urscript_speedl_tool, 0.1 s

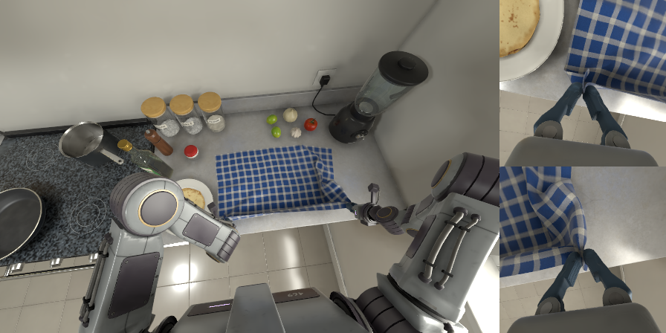R 403 669 92, -4 94 35, 99 0 13, 2. L -94 669 33, -4 94 34, 99 0 12, 2. Base. Head -7 69. Camera 1656, 0 93 36, 100 0 0

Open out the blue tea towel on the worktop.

speedl(in_tool([-0.113, -0.003, 0.055, 0.00, 0.00, 0.00]), a=5) # right
rq_move(239) # right
speedl(in_tool([-0.104, -0.001, 0.057, 0.00, 0.00, 0.00]), a=5) # left
rq_move(239) # left
set_base([0.000, 0.000, 0.00])
set_head([0.00, 0.00])
